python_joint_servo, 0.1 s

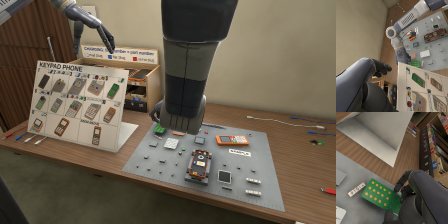R joints -15 32 12 47 31 -75 -89, 512 -27 842, 0 0 -100, 8 100 0, 24, tips 17 21 106, 17 76 107, 6 45 65, -10 42 58, -22 41 52. L joints 62 61 -63 107 86 -90 -29, 429 196 1153, 0 0 -100, -42 91 0, 96, tips 15 12 123, 21 -106 124, 4 -106 125, -13 -107 122, -28 -104 102. Torso joints 731. Base. Camera -141 -245 1294, 83 25 -49, 29 -96 1
right.servo_j([-0.255, 0.564, 0.207, 0.828, 0.548, -1.311, -1.545])
right.gripper.move(0.024)
right.move_thumb(0.017, 0.021, 0.106)
right.move_index(0.017, 0.076, 0.107)
right.move_middle(0.006, 0.045, 0.065)
right.move_ring(-0.010, 0.042, 0.058)
right.move_little(-0.022, 0.041, 0.052)
left.servo_j([1.090, 1.058, -1.092, 1.864, 1.495, -1.569, -0.510])
left.gripper.move(0.096)
left.move_thumb(0.015, 0.012, 0.123)
left.move_index(0.021, -0.106, 0.124)
left.move_middle(0.004, -0.106, 0.125)
left.move_ring(-0.013, -0.107, 0.122)
left.move_little(-0.028, -0.104, 0.102)
torso.move(0.731)
base.move(0.000, 0.000, 0.000)

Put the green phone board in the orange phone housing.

right.servo_j([-0.250, 0.530, 0.207, 0.909, 0.548, -1.359, -1.527])
right.gripper.move(0.009)
right.move_thumb(0.017, 0.024, 0.105)
right.move_index(0.017, 0.072, 0.107)
right.move_middle(0.006, 0.044, 0.065)
right.move_little(-0.021, 0.041, 0.052)
left.servo_j([1.090, 1.058, -1.092, 1.866, 1.495, -1.569, -0.509])
